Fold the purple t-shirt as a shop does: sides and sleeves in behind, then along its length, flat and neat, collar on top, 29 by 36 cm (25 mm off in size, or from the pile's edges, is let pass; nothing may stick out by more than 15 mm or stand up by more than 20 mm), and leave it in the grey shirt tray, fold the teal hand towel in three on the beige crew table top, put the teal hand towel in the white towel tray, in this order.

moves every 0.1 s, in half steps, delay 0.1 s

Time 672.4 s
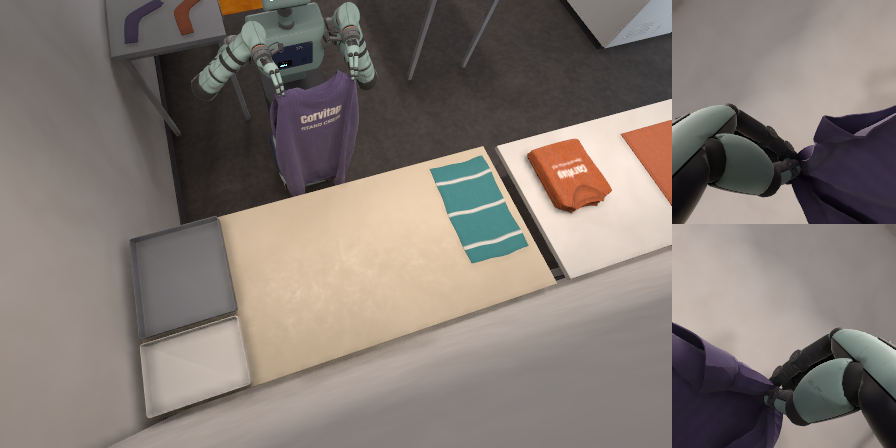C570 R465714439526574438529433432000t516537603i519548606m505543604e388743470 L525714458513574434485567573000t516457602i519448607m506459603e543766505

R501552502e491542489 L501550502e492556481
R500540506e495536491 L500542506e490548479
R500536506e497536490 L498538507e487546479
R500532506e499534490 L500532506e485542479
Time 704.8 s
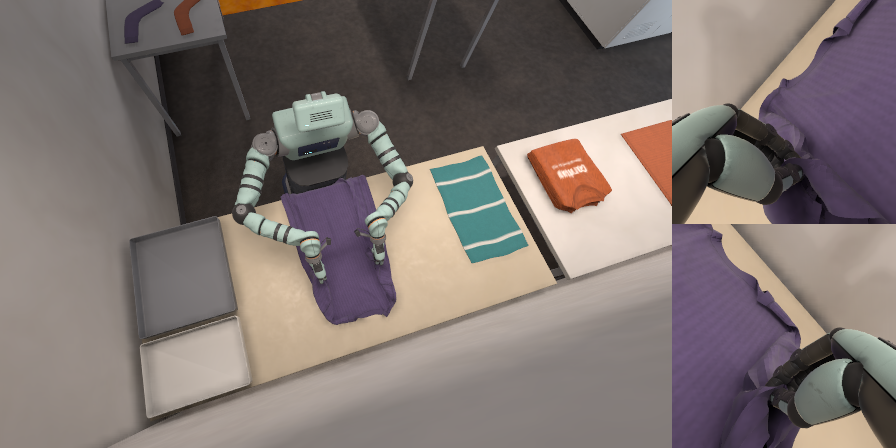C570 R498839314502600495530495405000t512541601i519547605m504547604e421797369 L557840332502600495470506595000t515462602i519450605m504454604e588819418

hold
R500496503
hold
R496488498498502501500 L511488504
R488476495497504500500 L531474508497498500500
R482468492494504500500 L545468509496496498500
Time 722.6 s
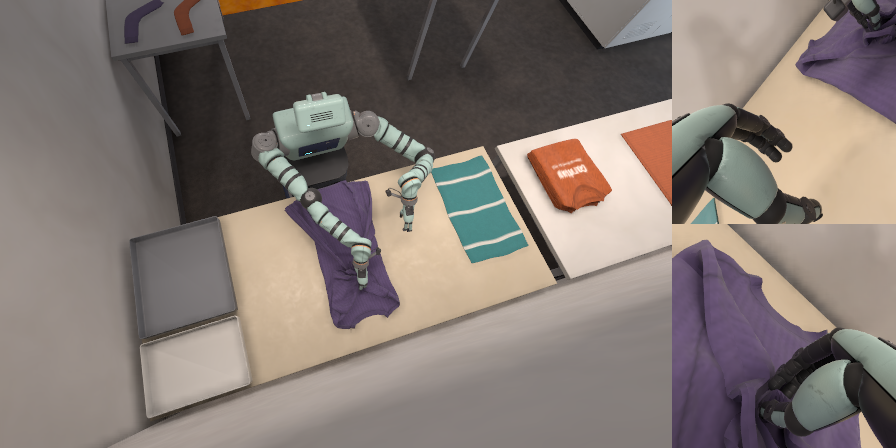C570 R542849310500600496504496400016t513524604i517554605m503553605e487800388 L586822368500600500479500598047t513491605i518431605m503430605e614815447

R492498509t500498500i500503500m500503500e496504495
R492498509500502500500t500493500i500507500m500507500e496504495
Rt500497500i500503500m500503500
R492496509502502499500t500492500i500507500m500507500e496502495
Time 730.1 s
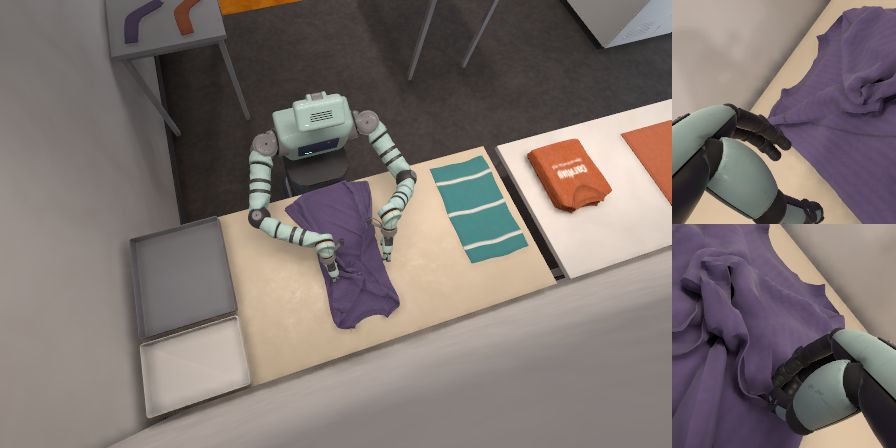C570 R511852319499600504530504405000t513539599i518549603m503551602e434806368 L563828338500600500488500599051t513493605i518429605m503429605e592818420

R498498501t502507498i500490497m500496500
Rt502508497i499489496m500496499
Rt501506498i499490497m500497500
Rt501509497i499488496m500497500
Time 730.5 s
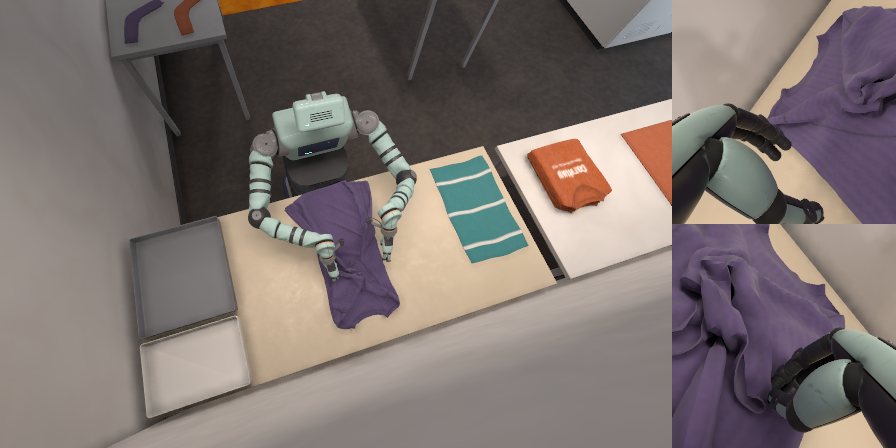C570 R511852319499600504530504405000t513539600i517548604m503547603e434806368 L563828338500600500488500599051t513493605i518429605m503429605e592818420

Rt503516492i499483493m501495498
Rt504520489i499481491m501494497
Rt505520488i499481490m500494497
Rm500493497
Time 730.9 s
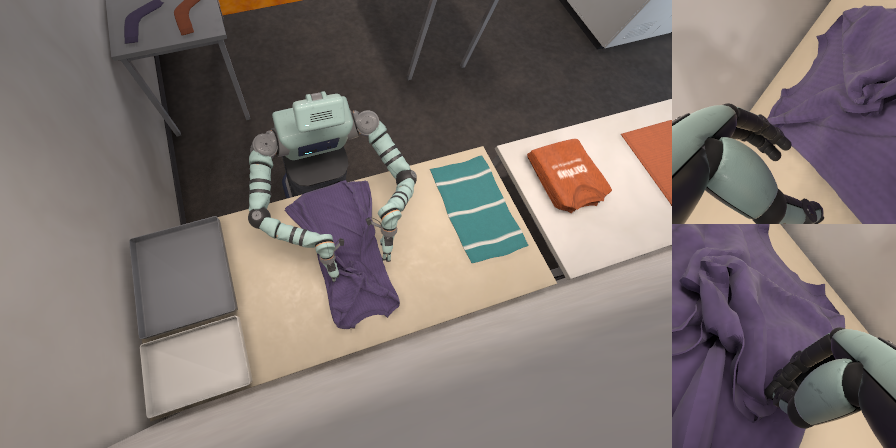C570 R511852319499600504530504405000t512544599i517541602m503545603e434806368 L563828338500600500488500599051t513493605i518429605m503429605e592818420

Rt505518488i499486492
Rt501492506i501504504m500500503
Rm500499503
Rt502495505i500501503m500498502
Rt502499502i500496499m500494500
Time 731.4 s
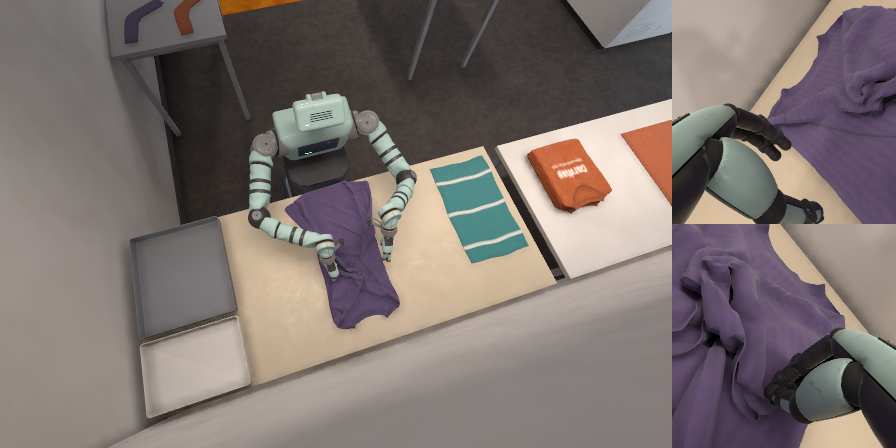C570 R511852319499600504530504405000t511541603i518544606m503545606e434806368 L563828338500600500488500599051t513493605i518429605m503429605e592818420

Rt502500501i500494498m500493499
Rt503503499m501496498
Rt504517493i498488494m501493495
Rt506529484i496480489m502489493
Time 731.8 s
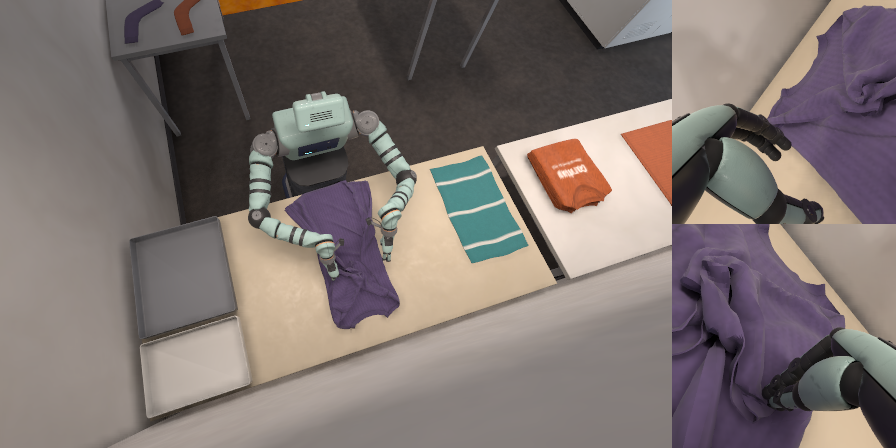C570 R511852319499600504530504405000t511541604i519540605m503543606e434806368 L563828338500600500488500599051t513493605i518429605m503429605e592818420

R500488503t508534479i496476486m502486492
R500478503
R500476503i497480487
R500482503
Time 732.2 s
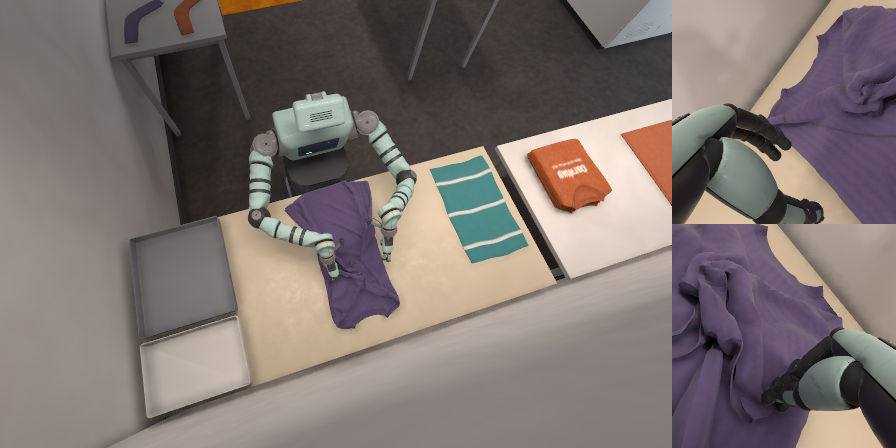C570 R511850319499600504530504405000t510546602i518536603m502542606e434805368 L563828338500600500488500599051t513493605i518429605m503429605e592818420

R498488501t506522487i498486492m502490494
R498492501t504503497i500501499m501498497
Rt502487502i501511502m500507500
Rt501482503i501513503m499507500
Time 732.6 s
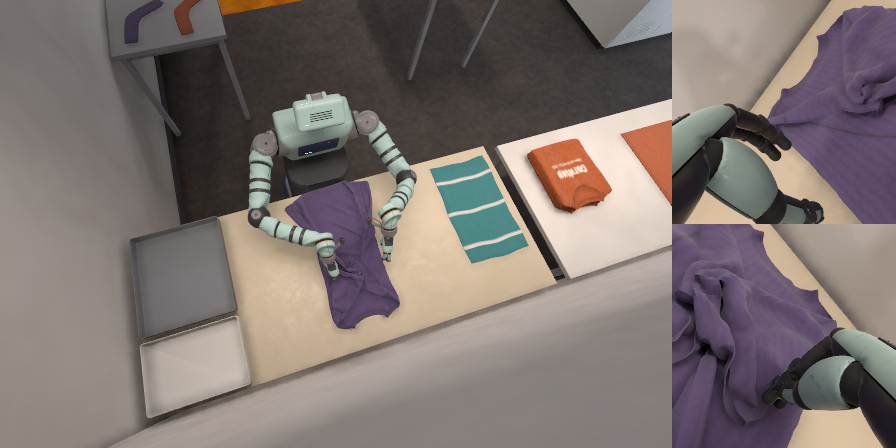C570 R511848319499600504530504405000t512547601i518536602m503544605e434804368 L563828338500600500488500599051t513493605i518429605m503429605e592818420

Rt501482504i501513503
Ri501513504
Rt500483504i502514505
hold
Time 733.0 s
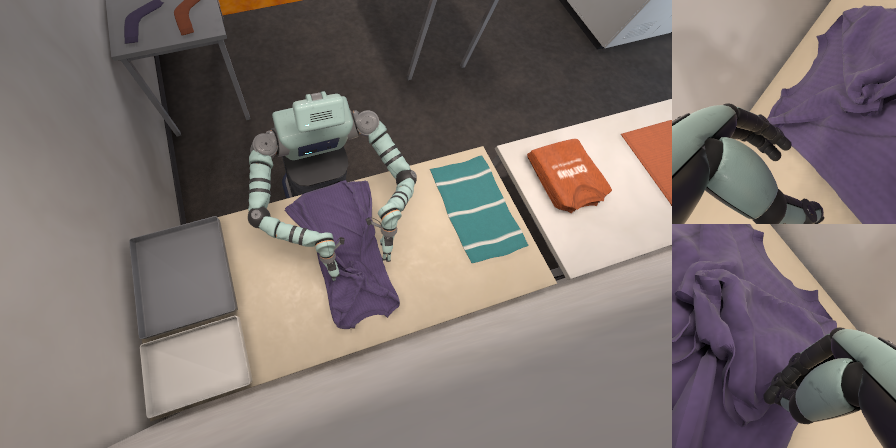C570 R511848319499600504530504405000t511545599i517536600m503546604e434804368 L563828338500600500488500599051t513493605i518429605m503429605e592818420

Rt499483504i503514506
Ri504514507
Rt499480505i505519507m500508502
Rt498480504i505518506
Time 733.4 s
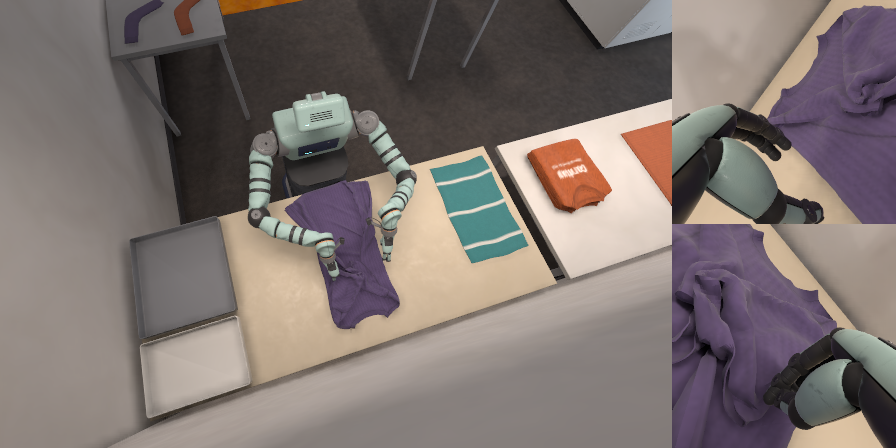C570 R511848319499600504530504405000t511542599i518539603m503546604e434804368 L563828338500600500488500599051t513493605i518429605m503429605e592818420

Rt500487502i502510501
Rt500495501i500503500m500502500
Rt501498501i499501499
Rt501499501i499501499
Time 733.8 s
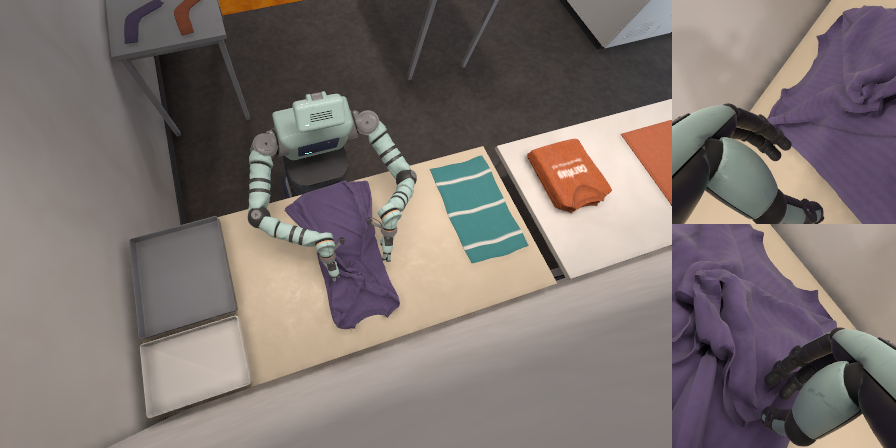C570 R511848319499600504530504405017t510524603i521554606m503554606e434804368 L563828338500600500488500599051t513493605i518429605m503429605e592818420

R498494504t501496501i499505500m500504500
Rt501497501i498505500
hold
Rt501499500i498501499
Rt501499500i498500499
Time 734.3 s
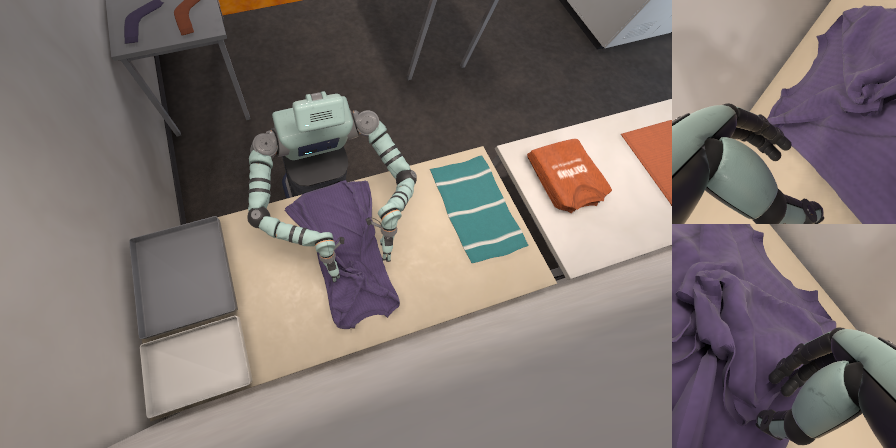C570 R511848319499600504530504405025t512521604i519558605m503558606e434804368 L563828338500600500488500599051t513493605i518429605m503429605e592818420

Ri499501500m500501500
Rt501496500i499504500m500505499
Ri500504500
Rm500503500
Rt500498500
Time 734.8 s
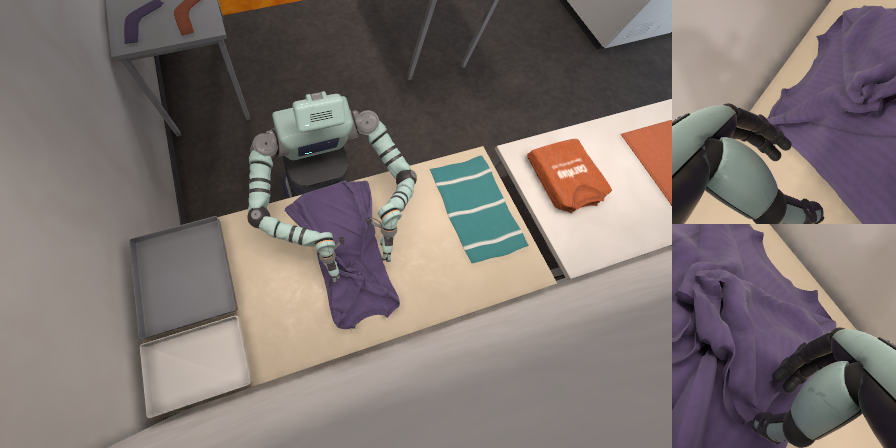C570 R511848319499600504530504405032t513517604i518562605m503562605e434804368 L563828338500600500488500599051t513493605i518429605m503429605e592818420

Rt500495500i500505500m500504500
Rm500504500
hold
hold
hold
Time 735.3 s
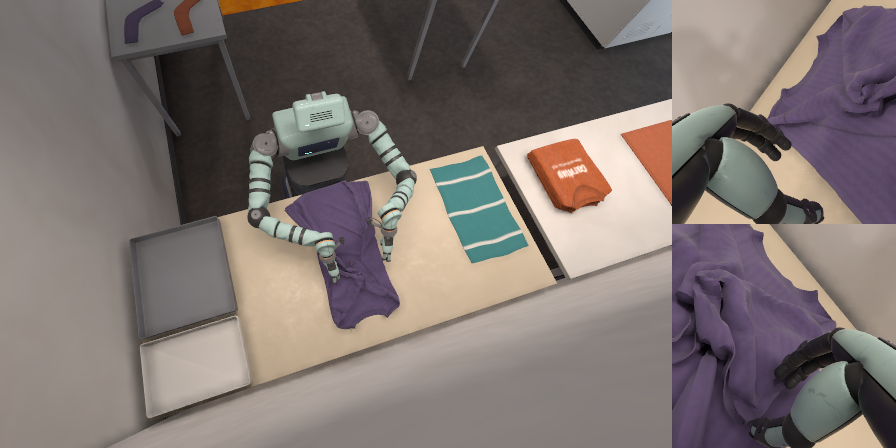C570 R511848319499600504530504405041t512512604i518567605m503566605e434804368 L563828338500600500488500599051t513493605i518429605m503429605e592818420

Rt500498500i500501500m500502500
Rt500495500i500504500m500505500
hold
hold
hold
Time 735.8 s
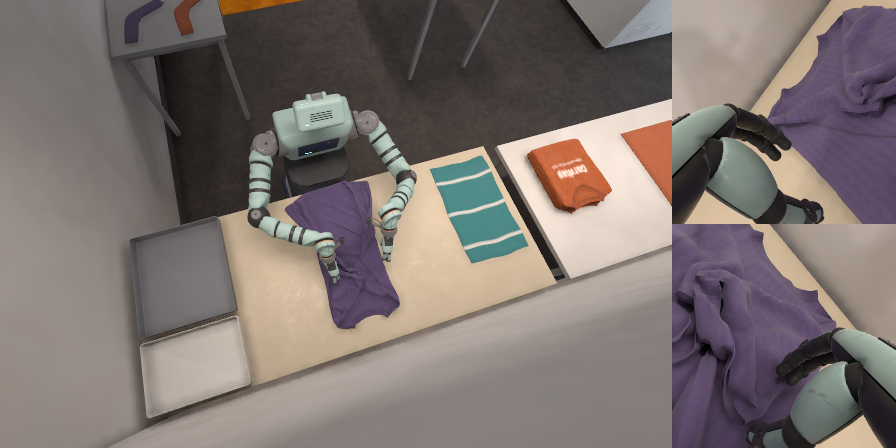C570 R511848319499600504530504405050t512508604i518570605m503571605e434804368 L563828338500600500488500599051t513493605i518429605m503429605e592818420

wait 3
R500504503
R501512502
R503516500
R503516500
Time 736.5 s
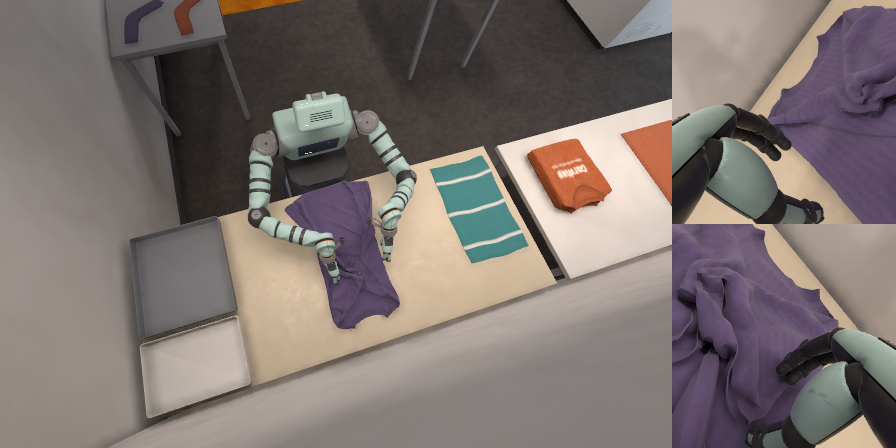C570 R512850319499600504530504405050t512508604i518570605m503571605e435806368 L563828338500600500488500599051t513493605i518429605m503429605e592818420

R502512499
R502508499
R501506502
R500504503
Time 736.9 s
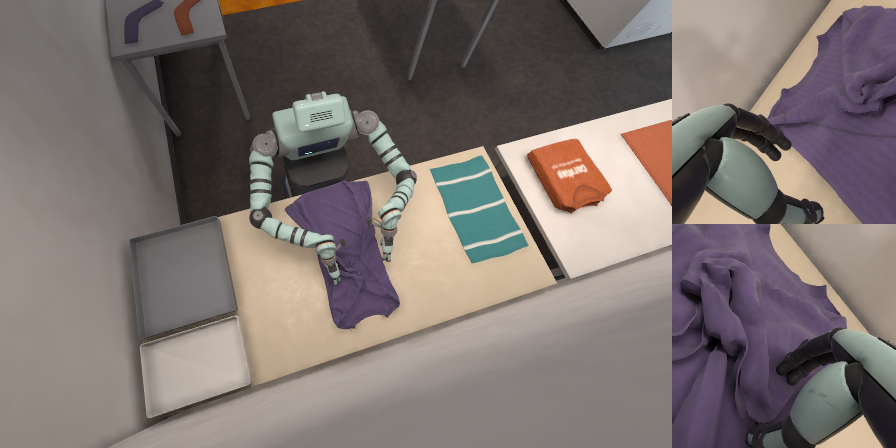C570 R512853318499600504530504405050t512508604i518570605m503571605e436807368 L563828338500600500488500599051t513493605i518429605m503429605e592818420

hold
hold
Rt500503500i500498500m500497500
Rt501510500i500494500
Rt501519498i500488499m501494499
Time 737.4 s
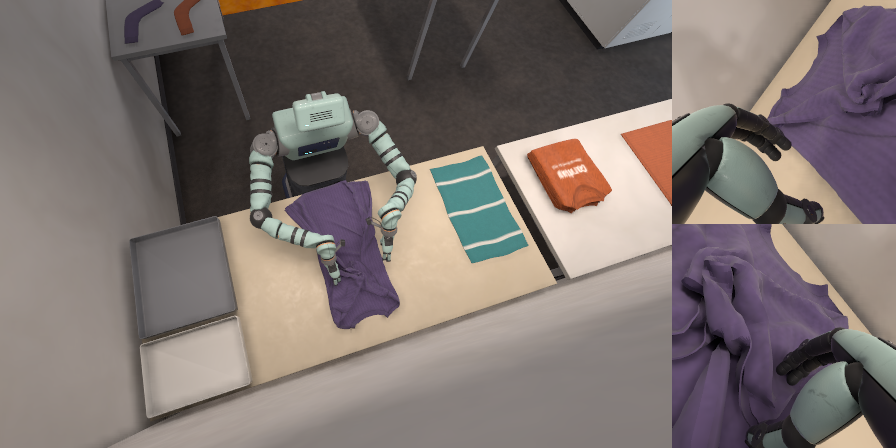C570 R512853318499600504530504405045t513511604i518569605m503569605e436807368 L563828338500600500488500599051t513493605i518429605m503429605e592818420

Rt502523496i500485498m501492499
R500498503t501516497m500493499
R500498503t500506499m500494500
Rt499498501i500499500
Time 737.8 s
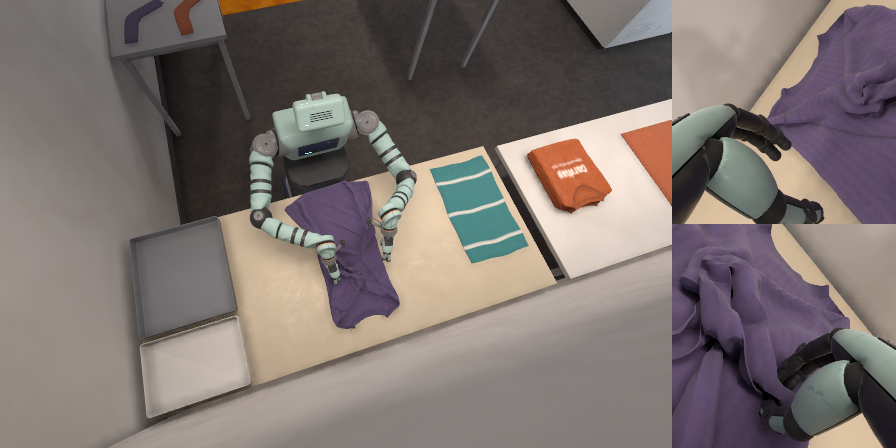C570 R512854318499600504530504405015t514531601i518555604m504562604e436807368 L563828338500600500488500599051t513493605i518429605m503429605e592818420

Rt499496502i500500501
Rt499494502i500502501
Rt500491502i500505501m500502501
Rt500489501i500507501m500503501
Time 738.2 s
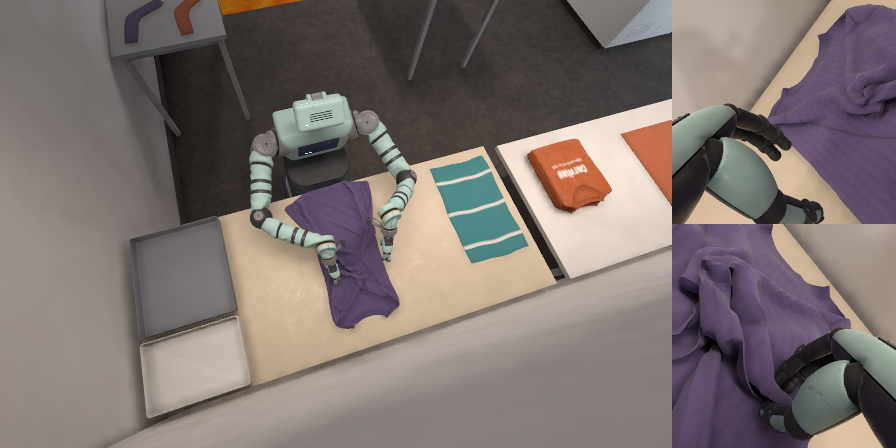C570 R512854318499600504530504405023t513523604i518557605m504560605e436807368 L563828338500600500488500599051t513493605i518429605m503429605e592818420

Ri500507501
Ri500506501m500502501
Rt500501500i500500501m500499500
Rt500508499i500496499
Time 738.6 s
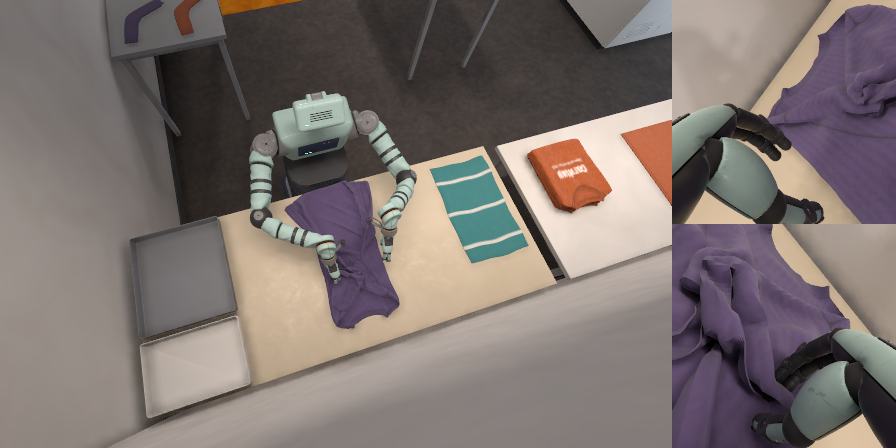C570 R512853318499600504530504405031t513518604i518561606m504562605e436807368 L563828338500600500488500599051t513493605i518429605m503429605e592818420

Rt501517497i500490498m500495499
Rt502523494i499486496m500493498
Rt502521493i499486496m500492498
Rt502517493i500487496m500492498
